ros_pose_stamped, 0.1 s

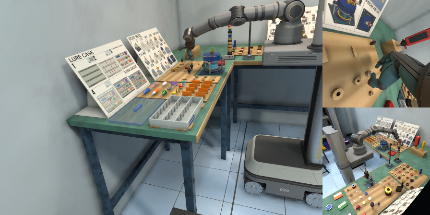R 630 -93 835, -19 -9 -98, 44 -90 0, 9, tips 15 24 91, 15 54 92, 5 37 62. Base. Camera 168 1428 1223, 40 -82 -42, -91 -39 -11
pose: {position: {x: 0.6298, y: -0.0927, z: 0.8353}, orientation: {x: 0.968, y: 0.227, z: -0.102, w: 0.021}}
gripper: {position: 0.0093}
thumb: {thumb_x: 0.0149, thumb_y: 0.0237, thumb_z: 0.0907}
index: {index_x: 0.0150, index_y: 0.0544, index_z: 0.0922}
middle: {middle_x: 0.0050, middle_y: 0.0369, middle_z: 0.0625}
base: {forward: 0.0000, left: 0.0000, turn_left: 0.000}

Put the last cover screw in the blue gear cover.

pose: {position: {x: 0.6299, y: -0.0928, z: 0.8306}, orientation: {x: 0.971, y: 0.214, z: -0.102, w: 0.024}}
gripper: {position: 0.0095}
thumb: {thumb_x: 0.0149, thumb_y: 0.0235, thumb_z: 0.0907}
middle: {middle_x: 0.0058, middle_y: 0.0368, middle_z: 0.0632}
base: {forward: 0.0001, left: -0.0002, turn_left: -0.001}
